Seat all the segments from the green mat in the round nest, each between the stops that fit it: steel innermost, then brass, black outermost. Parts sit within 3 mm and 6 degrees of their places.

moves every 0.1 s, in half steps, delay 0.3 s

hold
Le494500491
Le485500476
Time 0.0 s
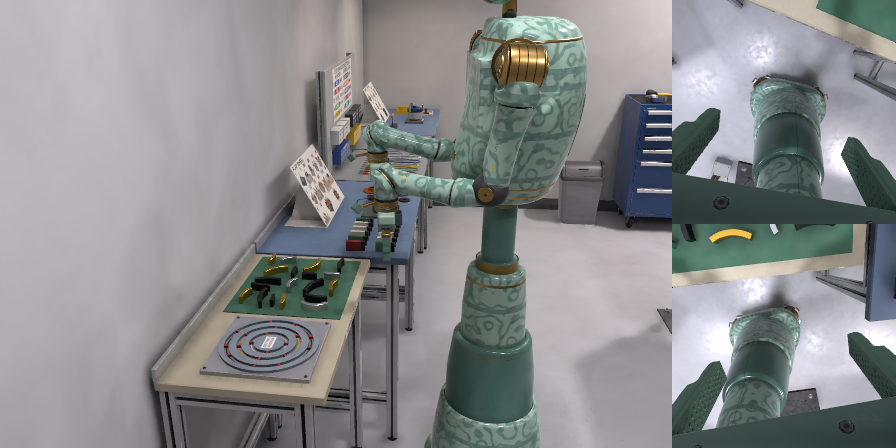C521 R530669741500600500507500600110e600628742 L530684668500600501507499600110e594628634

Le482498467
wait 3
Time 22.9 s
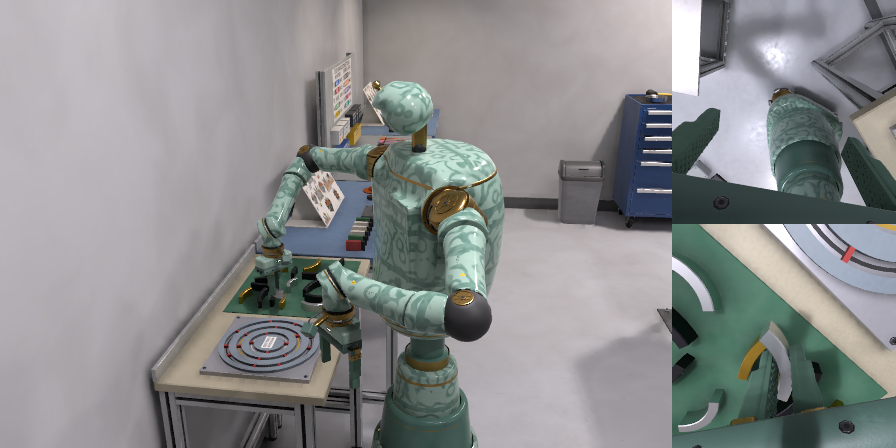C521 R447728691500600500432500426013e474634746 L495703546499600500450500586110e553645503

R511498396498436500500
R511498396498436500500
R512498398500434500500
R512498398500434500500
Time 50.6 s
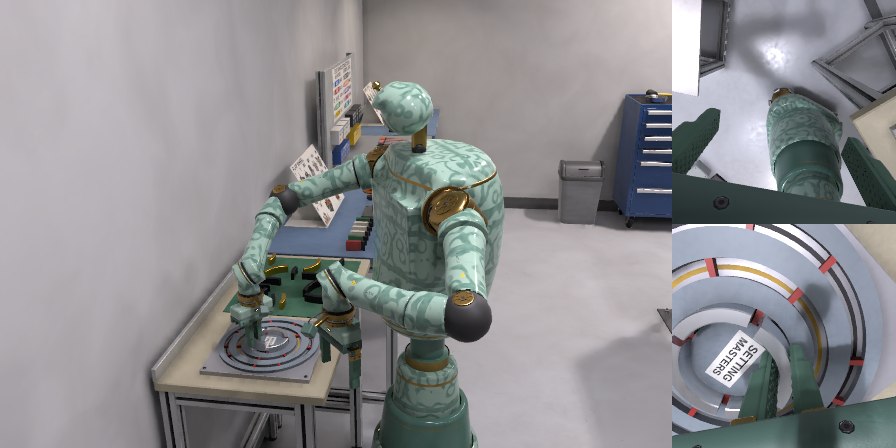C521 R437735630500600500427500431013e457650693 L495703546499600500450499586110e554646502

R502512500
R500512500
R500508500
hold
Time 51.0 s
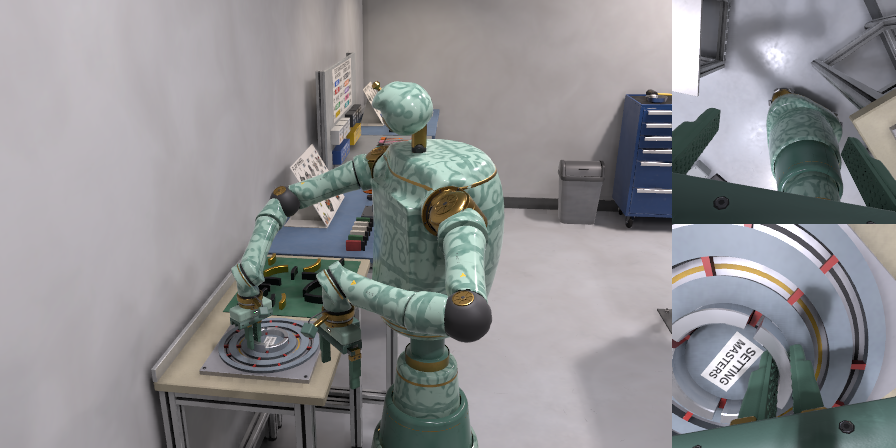C521 R437737630501600499428500431013e458652693 L495703546499600500450499586110e554646502

hold
R500500500500500502512
hold
hold
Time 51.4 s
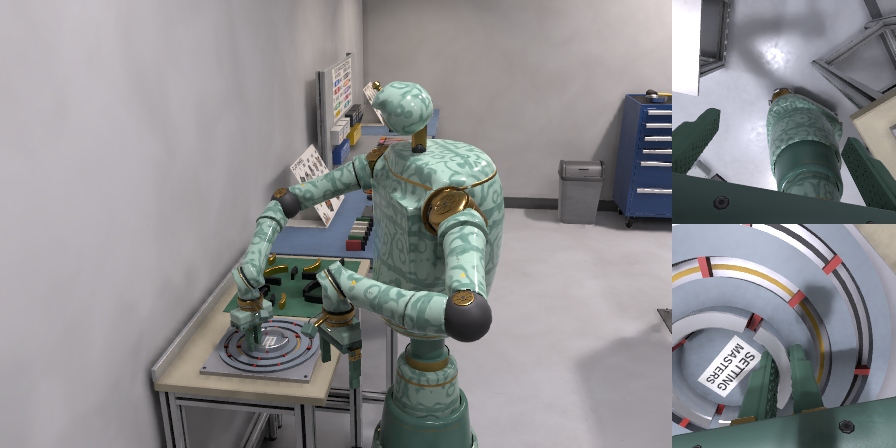C521 R437738630501600499428500431013e458653692 L495703546499600500450499586110e554646502

hold
R502488500
R502470500
R501458510500504500500
R505464526500512498500
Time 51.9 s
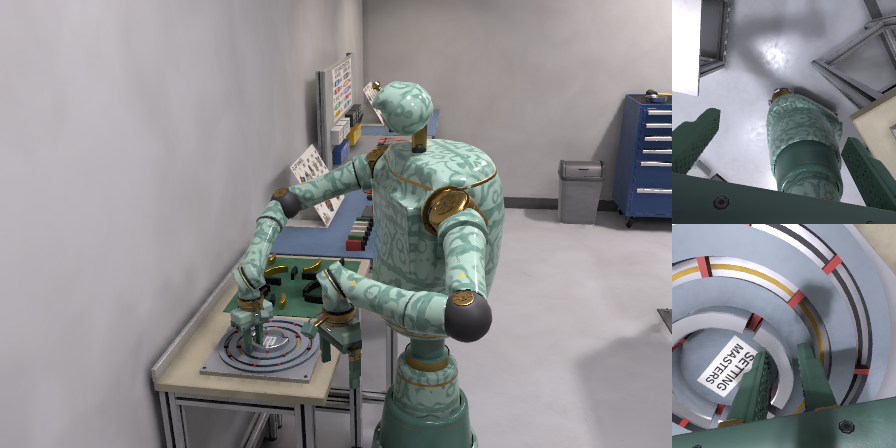C521 R437738630500600500428500431025e458653692 L495703546499600500450499586110e554646502

R510476549500520498500
R517488574502526500500
R520494594502532500500
R523498606500532500500
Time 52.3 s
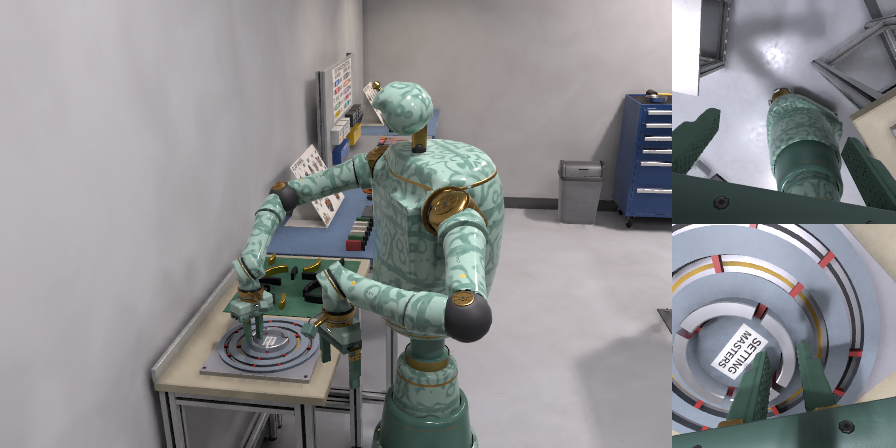C521 R437731633500600499424500435025e457647699 L495703546499600500450499586110e554646502

R524500612500532498500e525480602
R524500614500532498500
R524500614500534500500
R524500614502534500500
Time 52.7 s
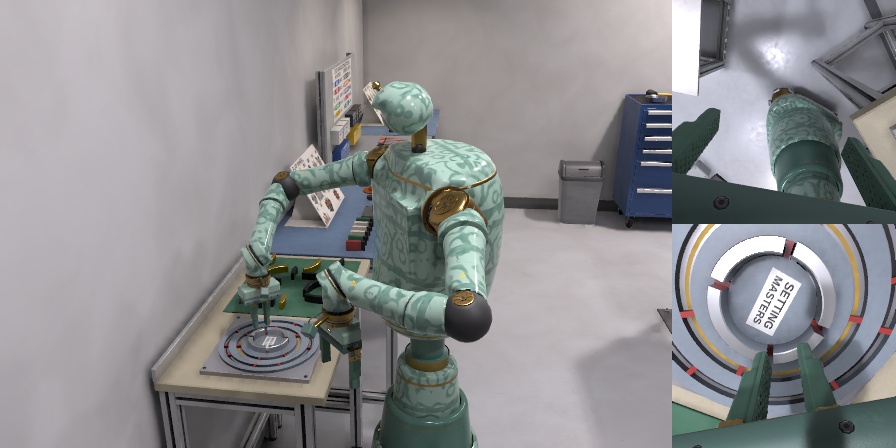C521 R441730653499600499412499453025e460644719 L495703546499600500450499586110e554645503

R524500612502532498500
R524500612500532498500
R523502606500532500500
R519502592502532500500
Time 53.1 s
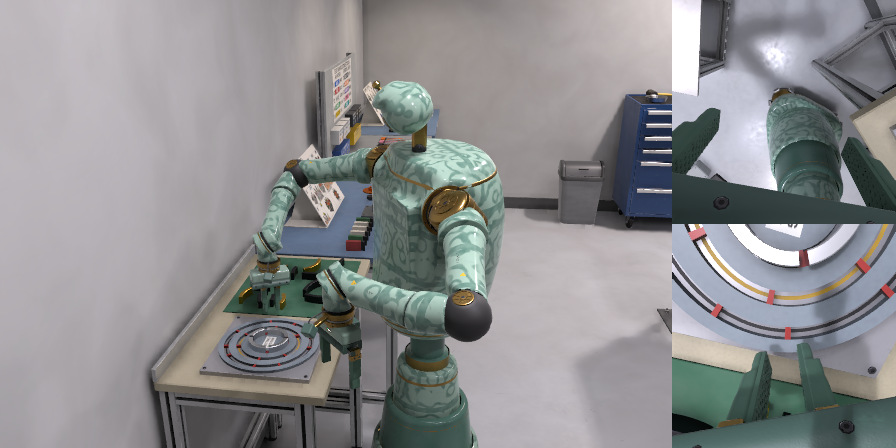C521 R446730674499600500404499473025e467641735 L495703546499600500450499586110e554645503

R517502570502528498500
R510500547500522500500
R505500528500514500500
hold
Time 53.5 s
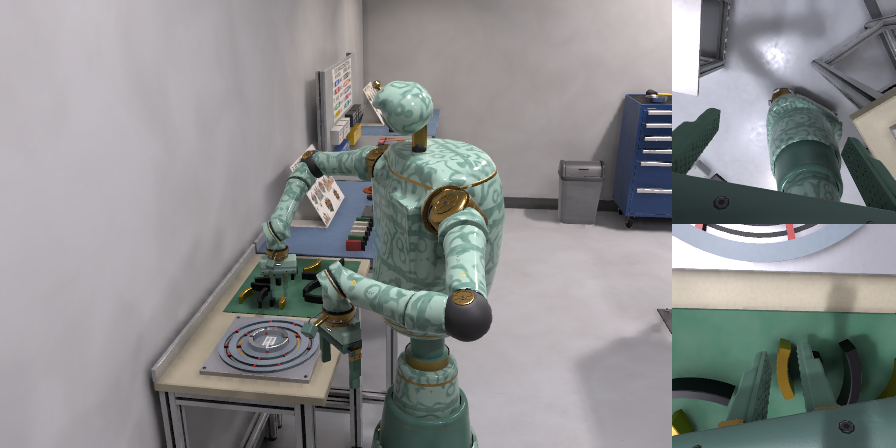C521 R450730696500600500400500496025e479639751 L495703546499600500450499586110e554645503

hold
hold
R500520498500502500500
R500542496
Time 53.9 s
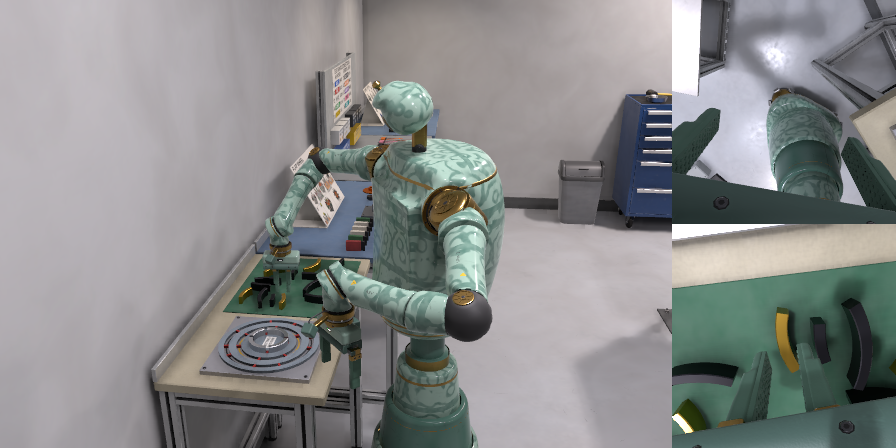C521 R451730702500600500400500507025e484638756 L495703546499600500450499586110e554645503

R502548498500502500500
R500538500
R500524500
R500514500500500500475
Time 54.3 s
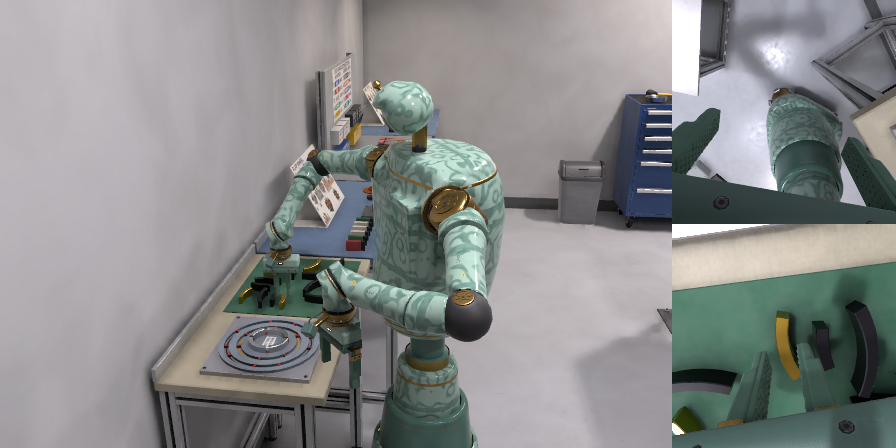C521 R451735702500600500400500508025e483640754 L495703546499600500450499586110e554645503

hold
hold
hold
R502496500
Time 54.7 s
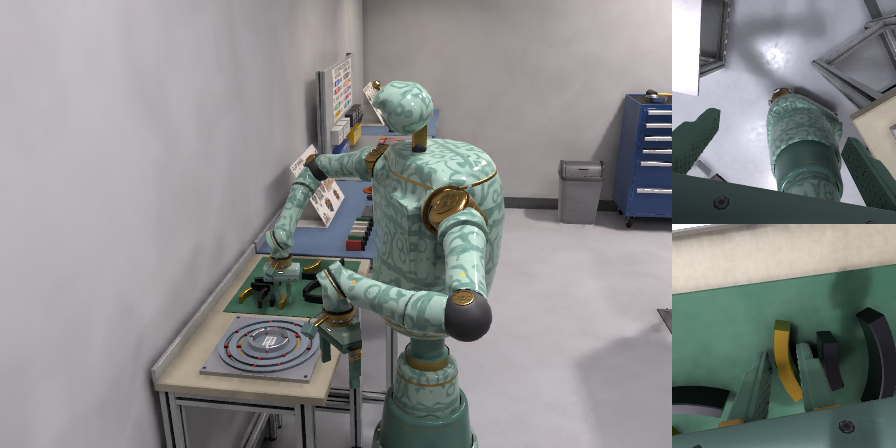C521 R451741702500600500400500509012e481642752 L495703546499600500450499586110e554645503

R502472500
R500446498500502500500
R500440484500510500500e501472508
R500450466500522500500
R498466438500532500500
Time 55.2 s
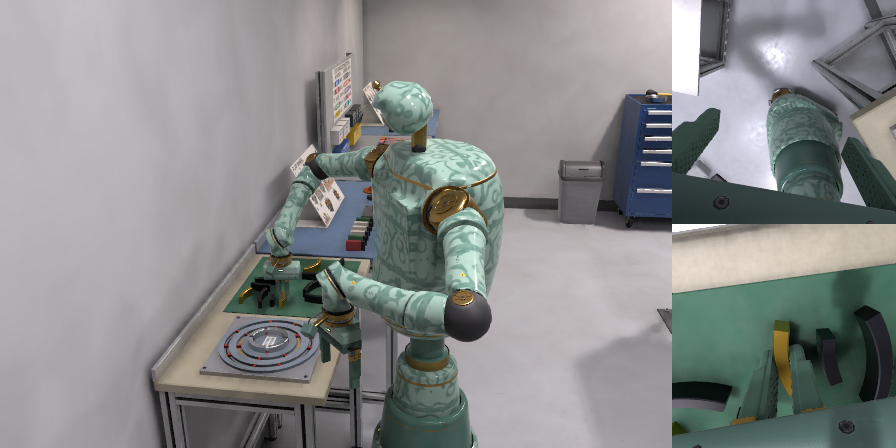C521 R451737702500600500400500509012e482642753 L495703546499600500450499586110e554645503

R497480414500540500500
R497490398500544500500
R498496389500544500500
R498498387498542500500
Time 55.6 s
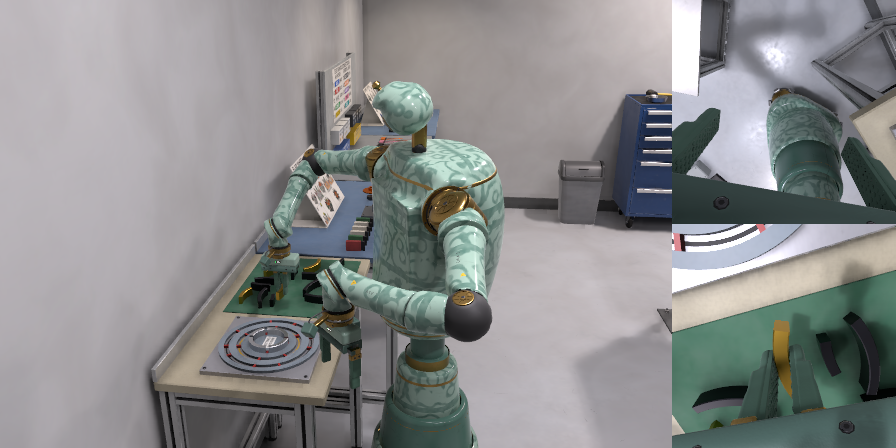C521 R451728693500600500404500526012e479638752 L495703546499600500450499586110e554645503

R498498387498542500500e444506406
R498498387498544500500e452508403
R498498387500544500500e459508398
R500498387500544500500
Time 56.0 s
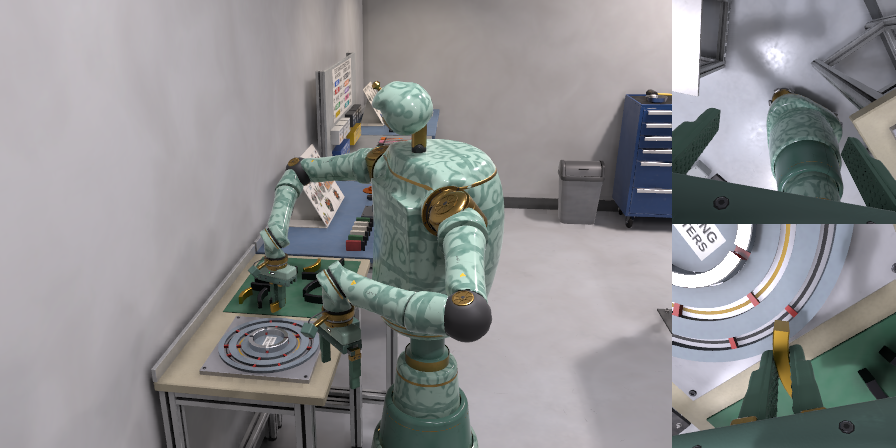C521 R451728670500600500417500555012e467641736 L495703546499600500450500586110e553645503

R498496387498544500500
R498496389498544500500
R499496391498544500500
R498498402498544502500
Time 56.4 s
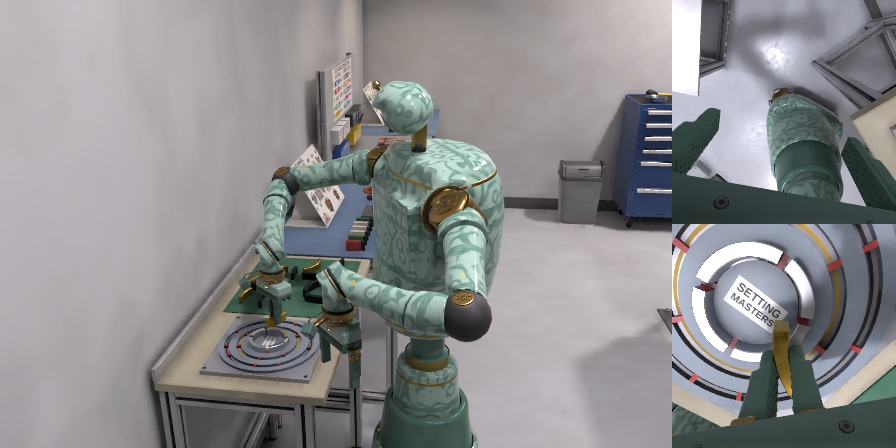C521 R450728646500600501438500579012e458643714 L495703546499600500450500586110e554645503

R498500418498542502500
R499508442498534500500
R500518466498524500500
R500530486
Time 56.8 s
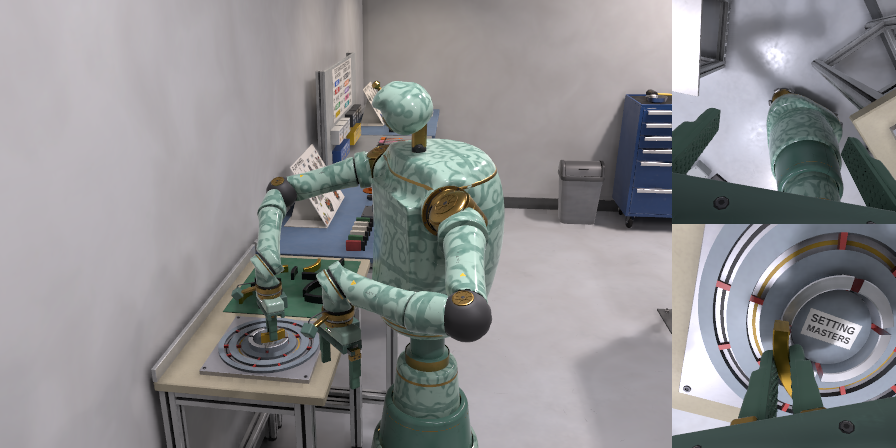C521 R450728622500600500470500595012e456645689 L495703546499600500450500586110e553645503

R500536496
R498524502500500500500
R500508502
hold
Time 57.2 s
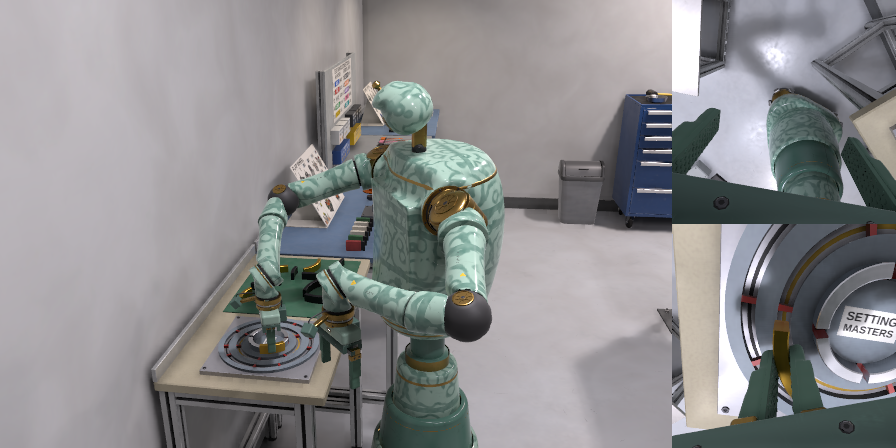C521 R450732617500600500480500598012e457647684 L495703546499600500450499586110e554645503

hold
R500502502502502502500
R498504502
R500508502
R500510502
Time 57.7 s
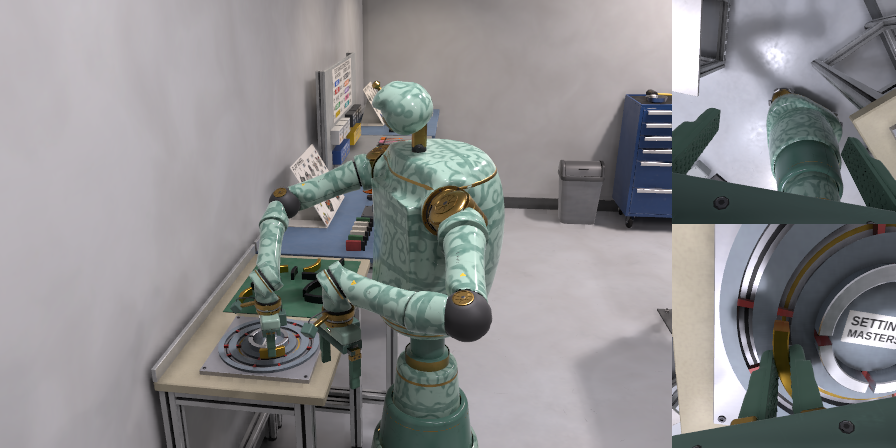C521 R450735617500600500480500598012e458650683 L495703546499600500450499586110e554645503

R500512500
R500510500
hold
hold
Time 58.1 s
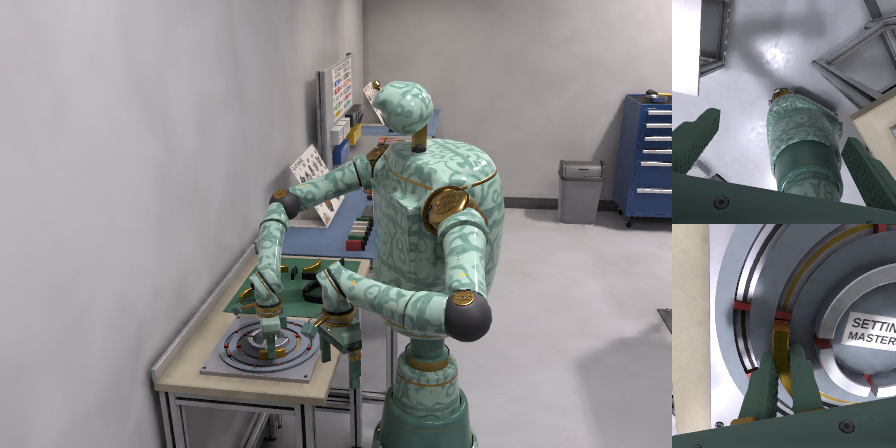C521 R450737618500600501481499598012e459651682 L495703546499600500450499586110e554645503

R500502502500500500513
hold
hold
R500500500
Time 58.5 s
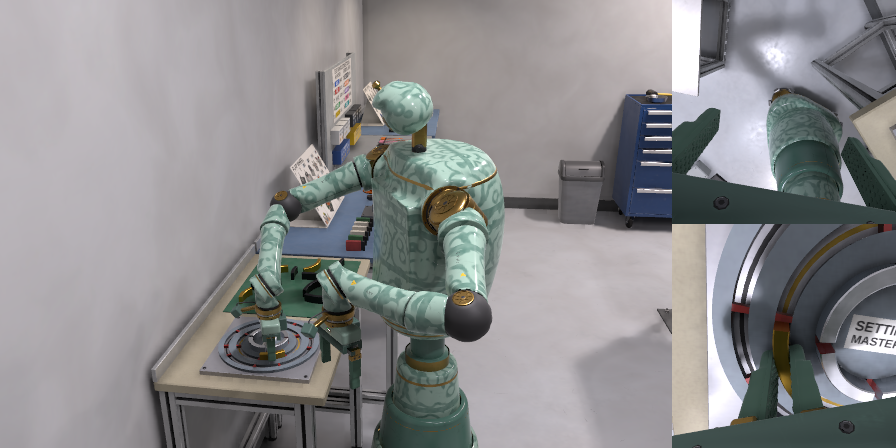C521 R450738618500600501481499598012e459652682 L495703546499600500450499586110e554645503

R500496500
R500480500
R500462502
R504458516500496500500
R508468533500492500500
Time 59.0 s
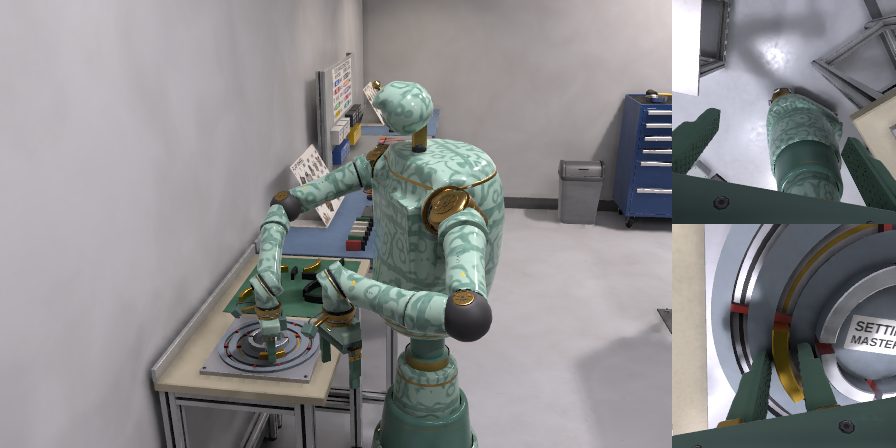C521 R450738618500600501481499598025e459651682 L495703546499600500450499586110e554645503

R511482559500488500500
R514492583500486498500
R516498599500484498500
R519500604502484500500
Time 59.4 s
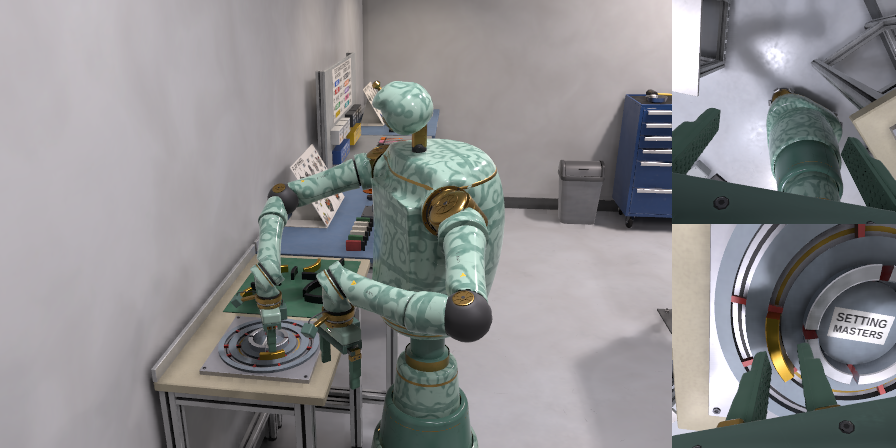C521 R450731621499600501479499598025e457647687 L495703546499600500450499586110e554645503

R521500608502484500500
R519500608500484500500
R519500608500484498500
R520502610502484498500e534484597
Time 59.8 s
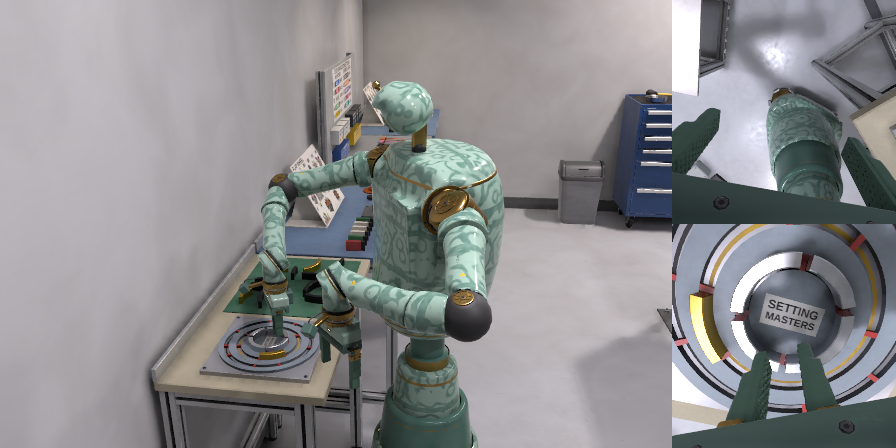C521 R453730640499600500468500595025e457644706 L495703546499600500450499586110e554645503

R519502608502484500500
R519500608502484500500
R519500608502484500500
R519500608500486500500
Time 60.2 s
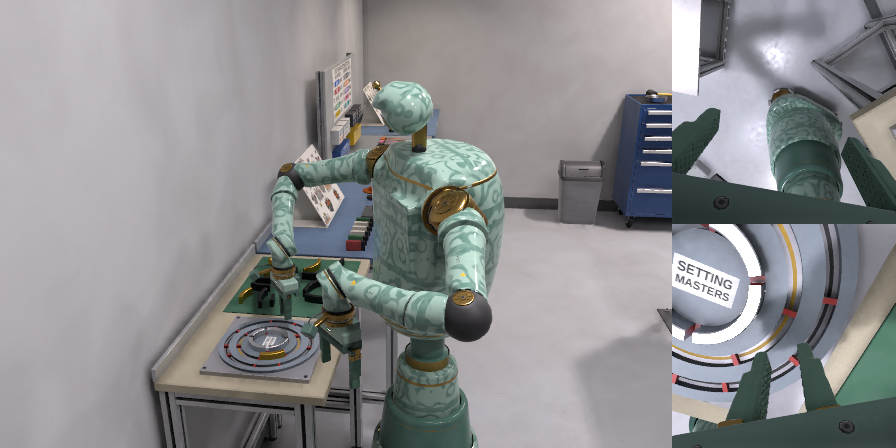C521 R457730663500600500457500590025e462642727 L495703546499600500450499586110e554645503

R519500608500486500500
R519500608502484500500
R521500606502484498500
R519500606502484498500
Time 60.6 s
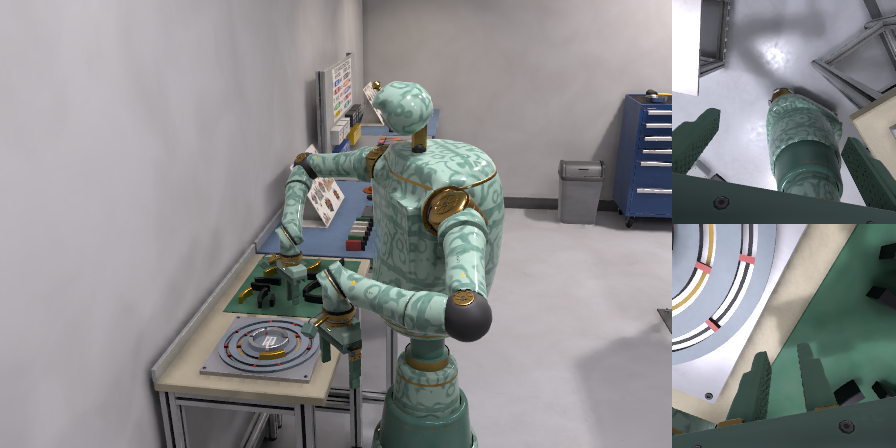C521 R461730685499600500447500585025e475639747 L495703546499600500450499586110e554645503

R519500608500484500500
R519500608500484500500
R519500608502484500500
R519500606502484500500
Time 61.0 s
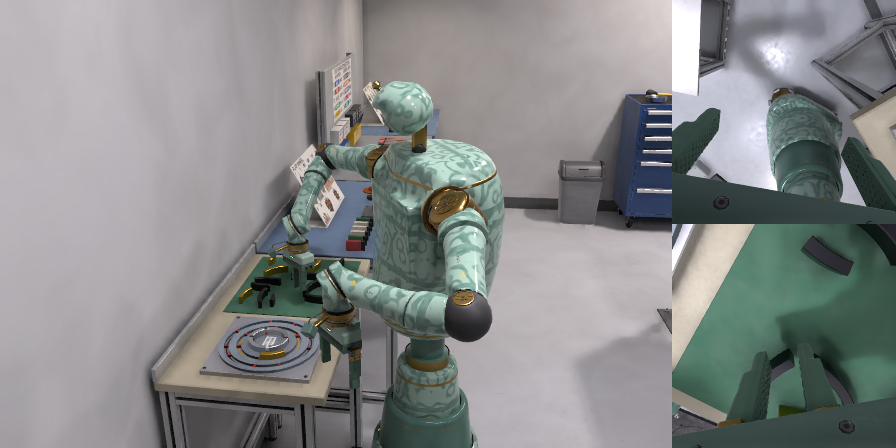C521 R465730711500600500436500577025e498634765 L495703546499600500450499586110e554645503

R519500606500484500500
R519500608500484500500e573486517
R519500608502484500500e566490512
R519500604502484500500e556492509
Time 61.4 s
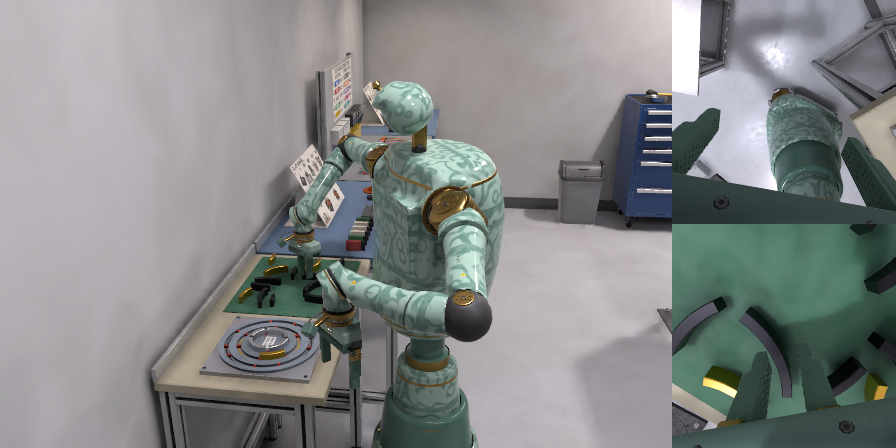C521 R469730730500600500429500570025e511631770 L495703546499600500450499586110e554645503

R516498593500484500500e543492505
R514500579500484500500
R511502557502486500500
R506500535502492500500
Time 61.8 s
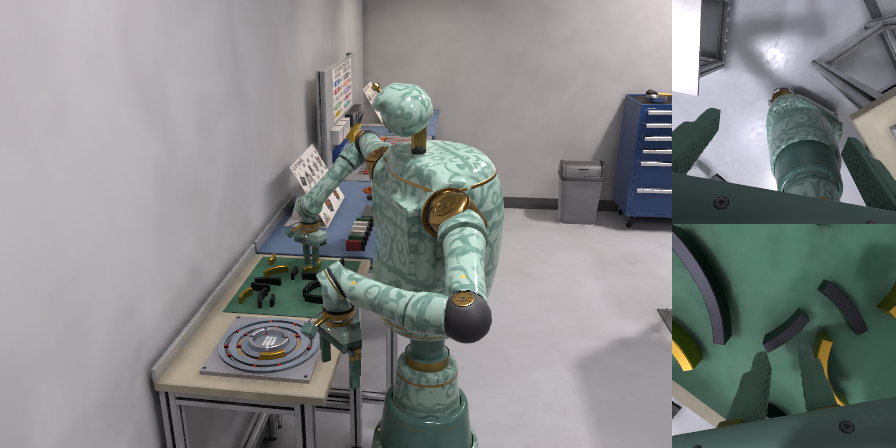C521 R473730753500600500421500562025e524628773 L495703546499600500450499586110e554646502

R502500518500496502500
hold
hold
hold
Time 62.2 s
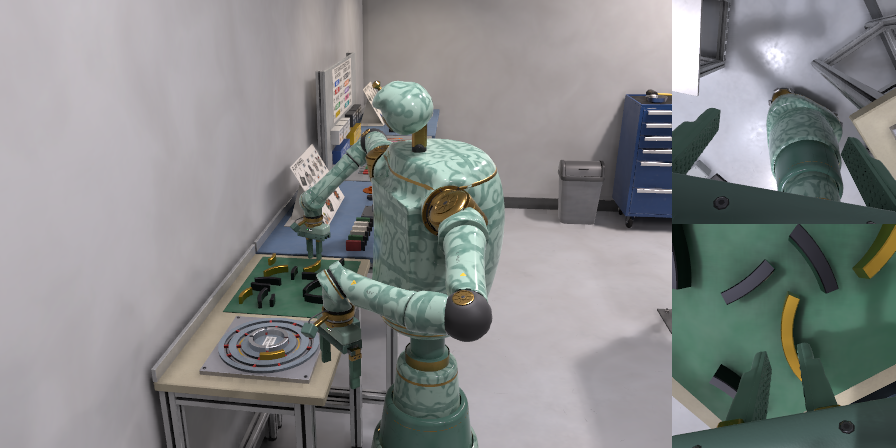C521 R475730766500600500416500554025e529627773 L495703546499600500450499586110e554645503

R500520500
R498540500500502498500
R498544500
R500538500502502500500
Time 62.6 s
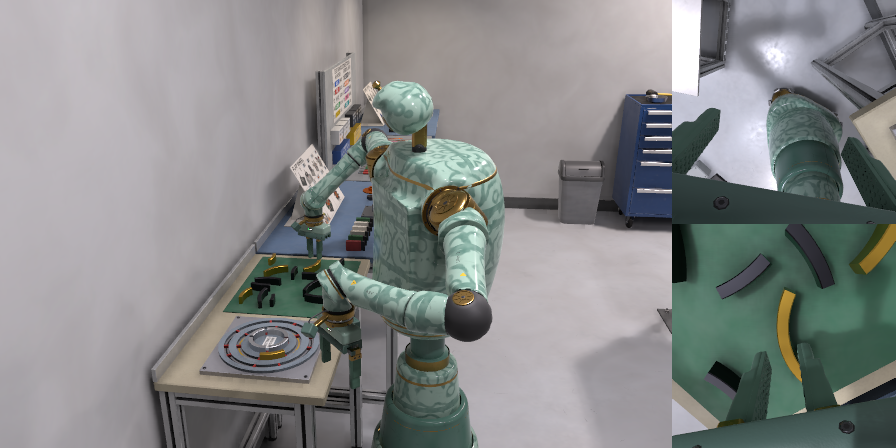C521 R475730767500600500416500553025e529627773 L495703546499600500450499586110e554645503

R502526500
R502512500
R500504500
hold
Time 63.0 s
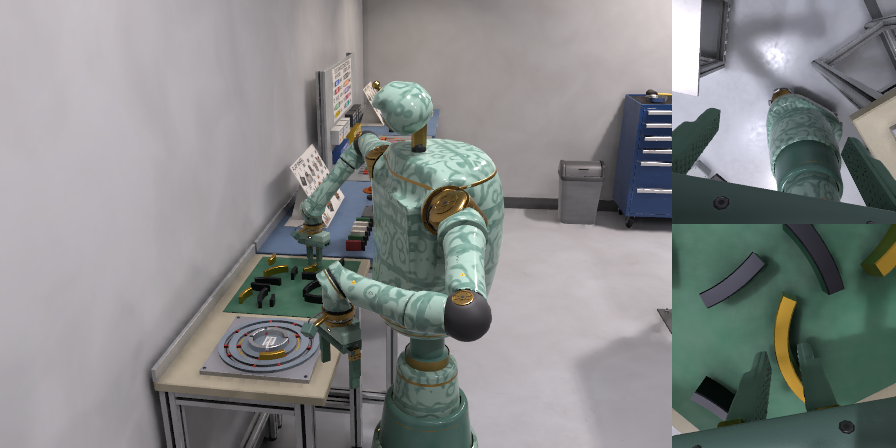C521 R475739767501600500416500554025e522629772 L495703546499600500450499586110e554645503

hold
R500498500500500500475
hold
hold
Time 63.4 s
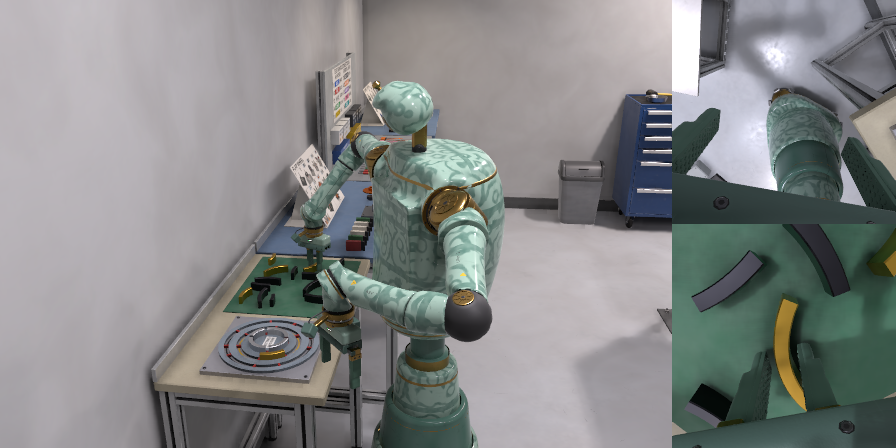C521 R475741767500600500416500555025e520629772 L495703546499600500450499586110e554645503

hold
R500494500
R500472500
R500446496
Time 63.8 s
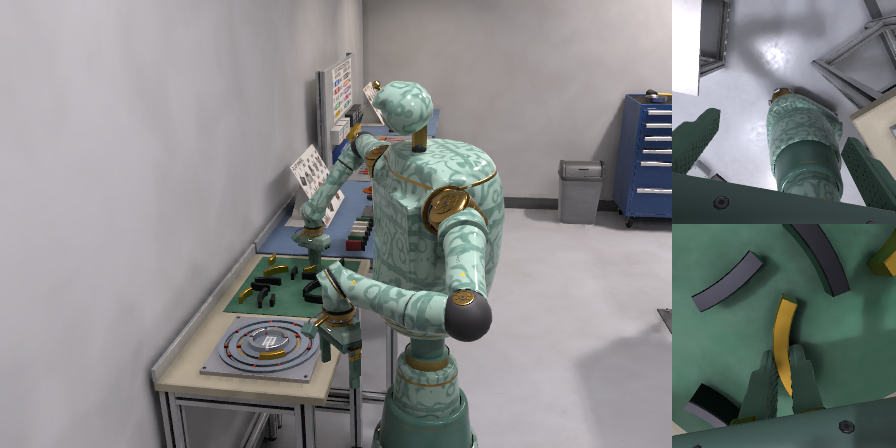C521 R475740767500600500416500555012e520629772 L495703546499600500450499586110e554645503

R500440482500498500500
R500450464498496500500
R496466438498494500500
R493480414500494500500
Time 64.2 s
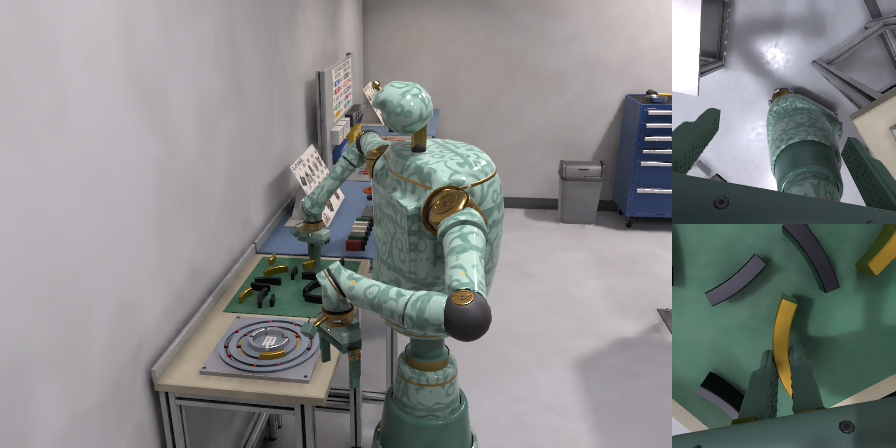C521 R475733766500600501416500555012e525628773 L495703546499600500450499586110e554645503

R493492396500494500500
R492496388500494500500
R494498386500492500500
R492498384498492500500
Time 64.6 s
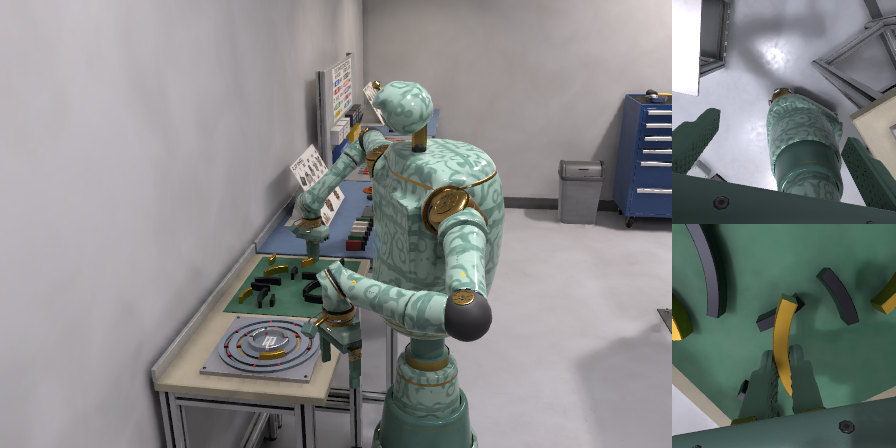C521 R474727752500600500414500551012e527626773 L495703546499600500450500586110e554645503

R492498384498492500500
R492498386498492500500
R492498386500492500500
R494498386500494500500
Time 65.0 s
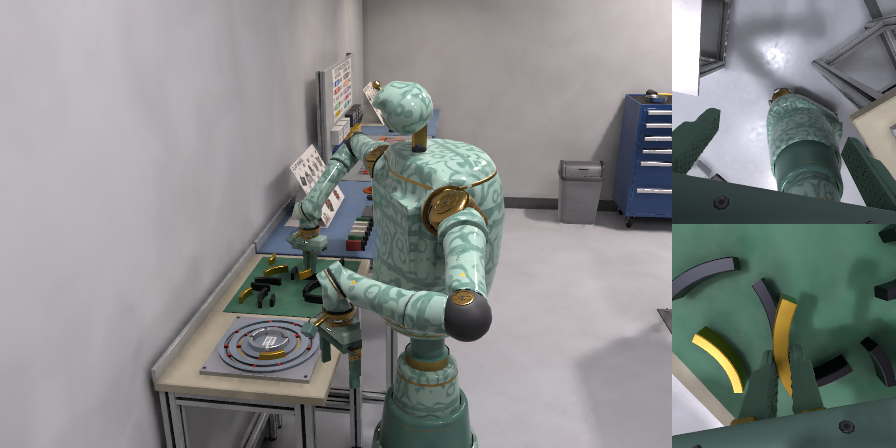C521 R472727728500600500412500547012e514629771 L495703546499600500450500586110e554645503

R494498386498494500500e402524444
R494496386498492500500e403526431
R492496386500492500500e404524421
R494498386500494498500
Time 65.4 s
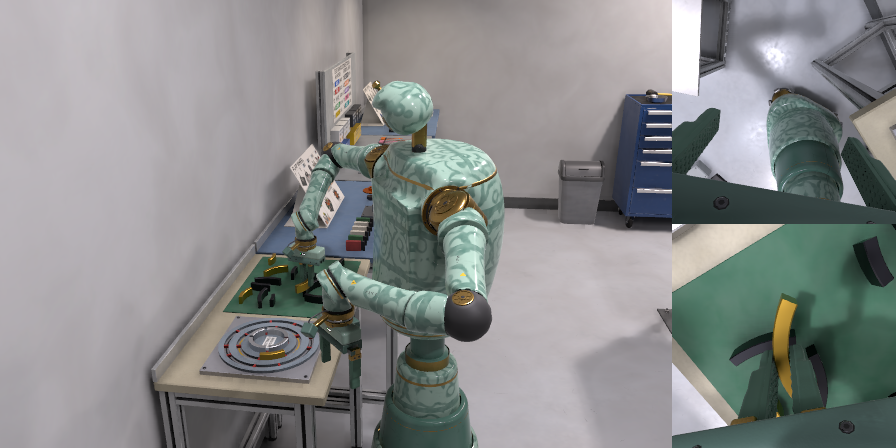C521 R471728704500600501409500542012e496636764 L495703546499600500450500586110e554645503

R492496386498494500500
R492496386498492500500
R494498386498492500500
R492496386498492500500
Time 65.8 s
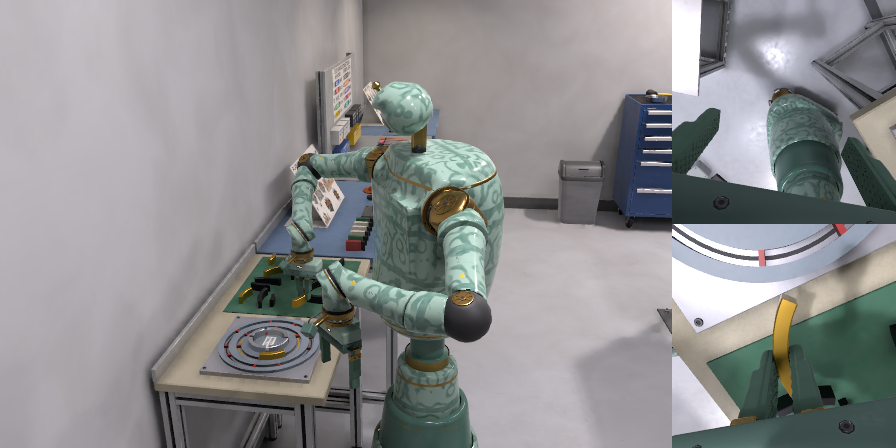C521 R469728680500600501407500537012e476641747 L495703546499600500450500586110e553646503

R492496386500492500500
R492496388500492500500
R496498400498494502500
R496498418498494502500
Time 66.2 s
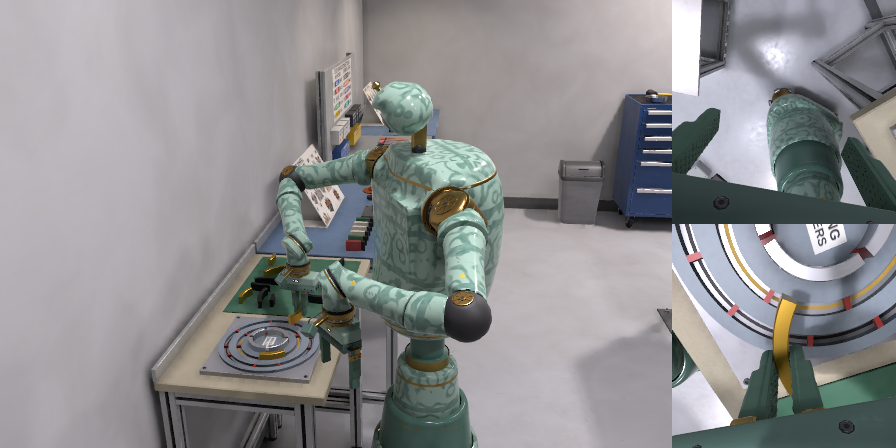C521 R468728656500600500405500532012e462645726 L495703546499600500450500586110e553646503

R497506442498494500500
R496518464
R498530484
R500534496
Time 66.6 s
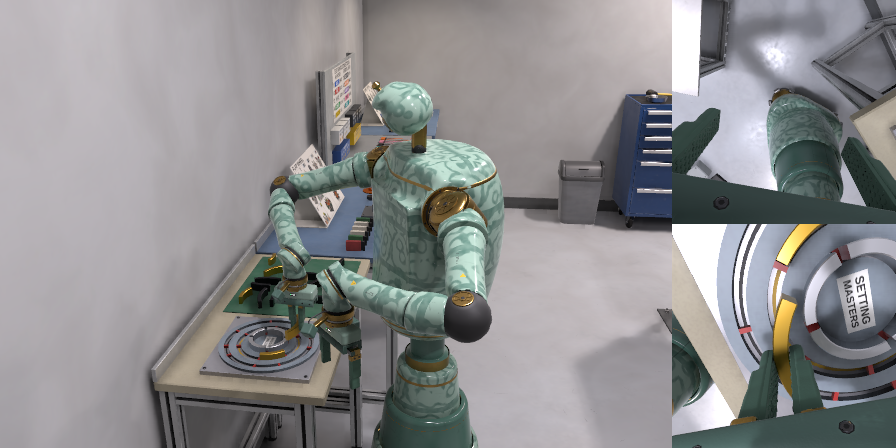C521 R466728636500600500404500527012e457647705 L495703546499600500450500586110e553646503

R502524502
hold
R500498502
hold
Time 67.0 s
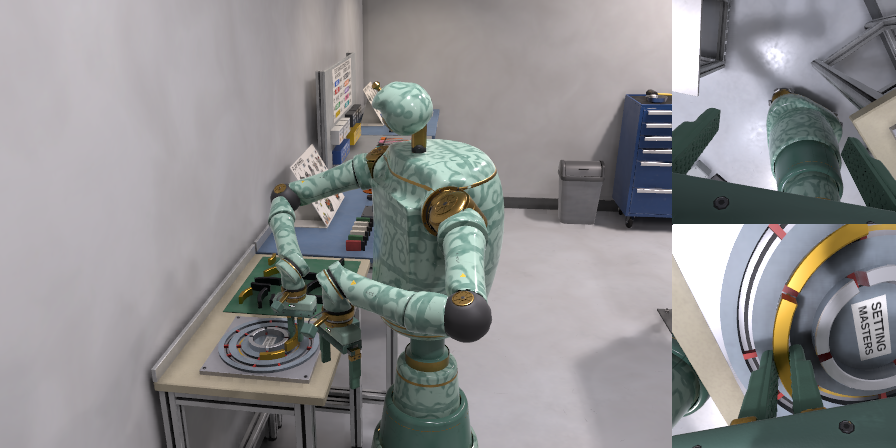C521 R466735633500600500404500526012e458652700 L495703546499600500450499586110e554646502

hold
R500502500
R500504500
R502508502
R500510502
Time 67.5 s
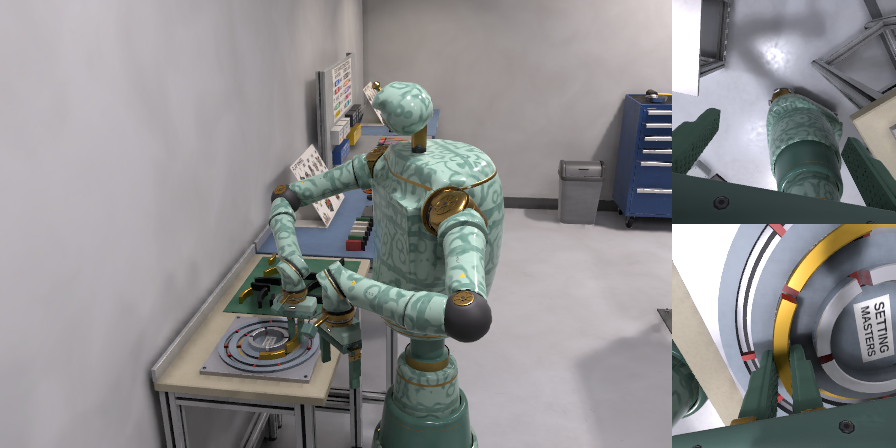C521 R466735633500600500404500526012e458652700 L495703546499600500450499586110e554646502

R500510502
R500510500
hold
hold
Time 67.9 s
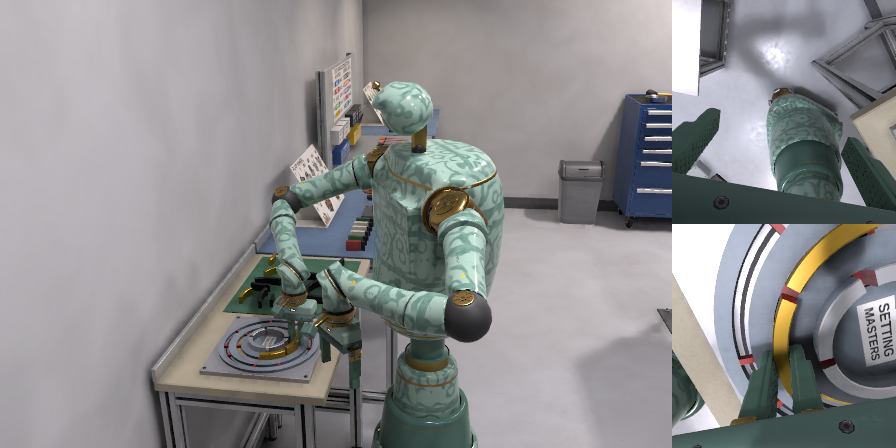C521 R466737633500600500404500527012e459654700 L495703546499600500450499586110e554646502

hold
R502502500500500500513
hold
hold
hold
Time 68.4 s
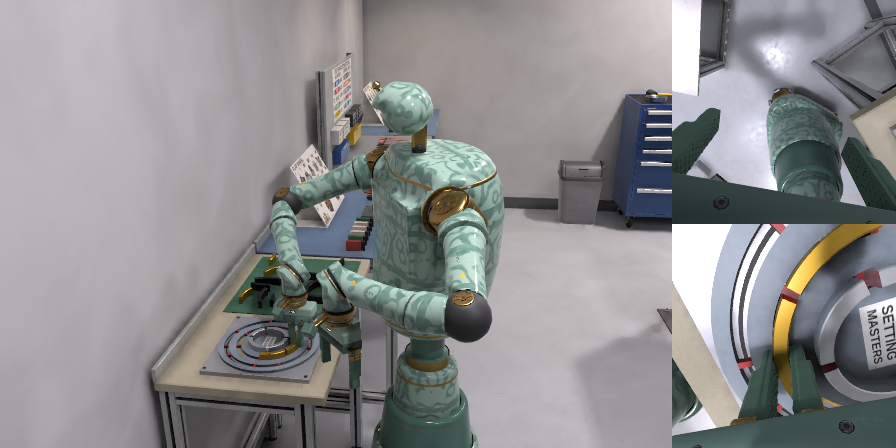C521 R466738633500600500404500526012e459654699 L495703546499600500450499586110e554646502

R500488500
R500470500
R499460510
R501464526
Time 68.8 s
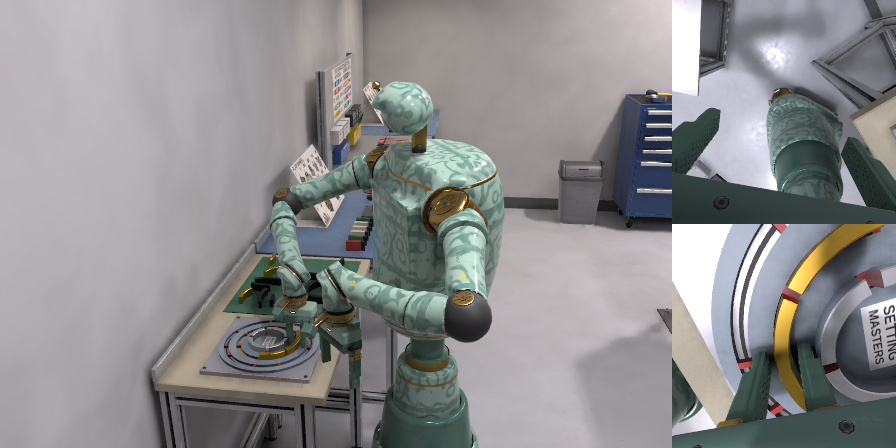C521 R466738633500600500404500526025e459654699 L495703546499600500450499586110e554646502

R502476548500498500500
R503486574
R506494594502498500500
R509498606
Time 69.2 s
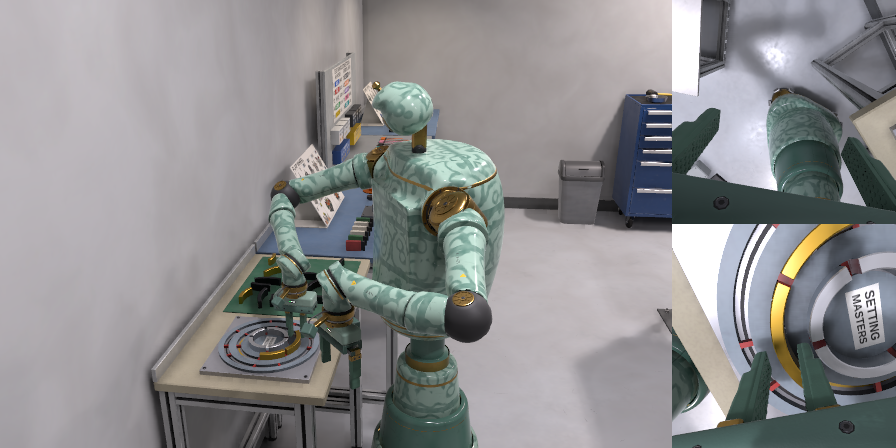C521 R466731636500600499404500526025e458650703 L495703546499600500450499586110e554646502

R514500609
R518502611500498500500
R522500610
R524500610
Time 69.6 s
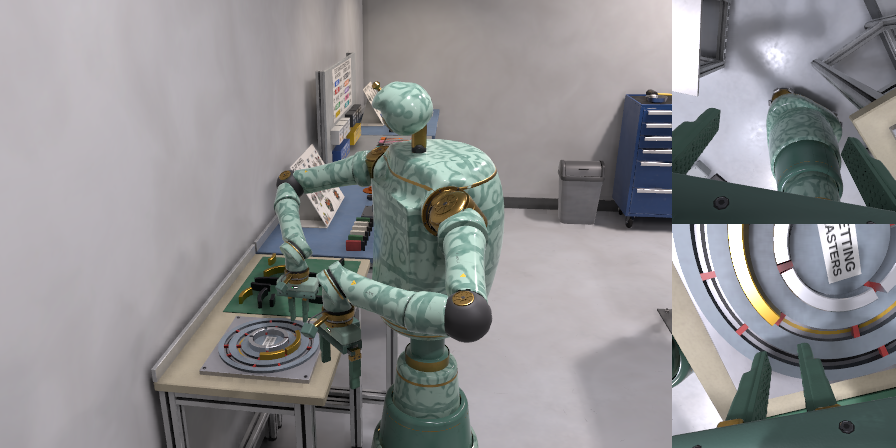C521 R467730656500600500403500525025e461647720 L495703546499600500450499586110e554646502

R527500607
R529500605502498500500
R533500605
R537500604
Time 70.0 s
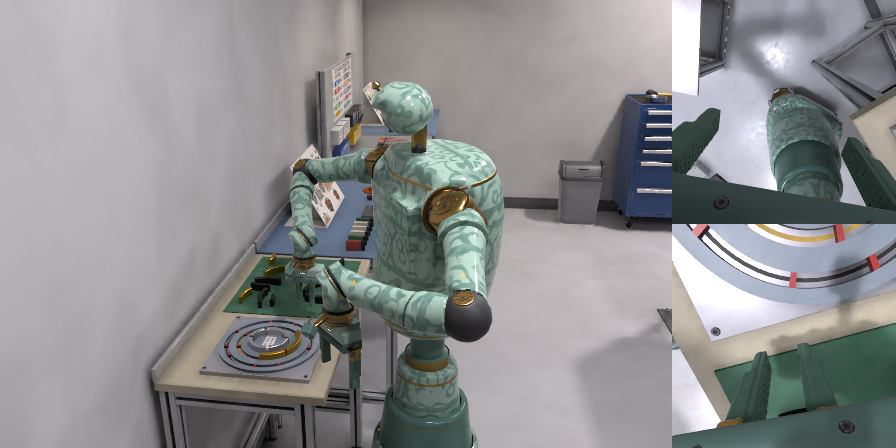C521 R472730679500600499403500524025e472644742 L495703546499600500450499586110e554646502

R541500604
R545500603502498500500
R544502595
R541502584500498500500
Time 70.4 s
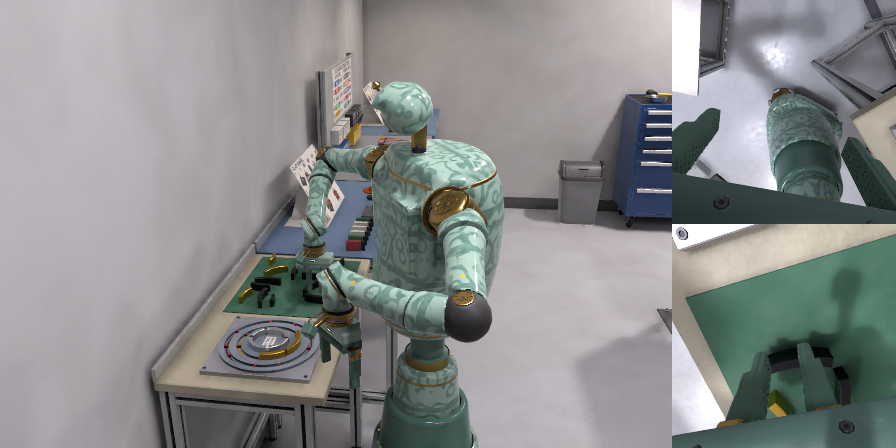C521 R479730701500600500403500523025e491639760 L495703546499600500450499586110e554646502

R532502565
R524500543
R513500523
R505500509
